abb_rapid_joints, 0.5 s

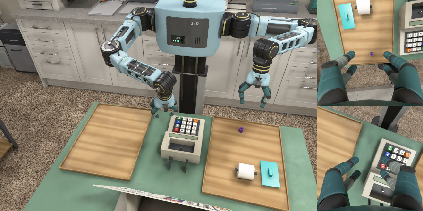R joints 79 17 -87 83 93 -101 -44, 424 -45 152, -29 -11 -95, -36 93 0, 48, tips 19 -32 131, 19 32 131, -19 32 132, -19 -32 131. L joints 86 90 -79 134 -91 87 -53, 373 320 235, 16 -2 -99, -12 -99 0, 61, tips 19 37 131, 19 -40 131, -19 -40 131, -19 40 131. Torso joints 795. Base. Camera 1225 159 909, -73 -20 -66, -24 97 -4
T_ROB_R: MoveAbsJ [79.4,16.8,-87.1,82.8,92.9,-101.2,-44.4], vmax, fine, tool0;
T_ROB_R: g_MoveTo 48.0;
T_ROB_R: Set_thumb [18.6,-32.4,131.2];
T_ROB_R: Set_index [18.6,31.8,131.2];
T_ROB_R: Set_middle [-18.6,31.8,131.7];
T_ROB_R: Set_ring [-18.6,-31.7,131.5];
T_ROB_L: MoveAbsJ [85.9,90.3,-79.4,133.7,-91.1,87.3,-53.3], vmax, fine, tool0;
T_ROB_L: g_MoveTo 61.4;
T_ROB_L: Set_thumb [18.6,37.3,131.1];
T_ROB_L: Set_index [18.6,-40.4,131.4];
T_ROB_L: Set_middle [-18.6,-40.4,131.4];
T_ROB_L: Set_ring [-18.6,40.4,131.4];
Set_torso [795.2];
Set_base [0.0,0.0,0.0];

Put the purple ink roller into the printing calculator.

T_ROB_R: MoveAbsJ [84.2,30.7,-86.0,93.8,88.8,-102.6,-71.4], vmax, fine, tool0;
T_ROB_R: g_MoveTo 76.6;
T_ROB_R: Set_thumb [18.6,-48.6,131.2];
T_ROB_R: Set_index [18.6,48.6,131.3];
T_ROB_R: Set_middle [-18.6,48.5,131.8];
T_ROB_R: Set_ring [-18.6,-48.5,131.5];
T_ROB_L: MoveAbsJ [72.3,102.1,-95.2,140.0,-117.7,50.4,-61.3], vmax, fine, tool0;
T_ROB_L: g_MoveTo 36.6;
T_ROB_L: Set_thumb [18.6,25.7,131.2];
T_ROB_L: Set_index [18.6,-24.8,131.4];
T_ROB_L: Set_middle [-18.6,-24.7,131.4];
T_ROB_L: Set_ring [-18.6,25.4,131.4];
Set_base [0.1,0.1,0.0];
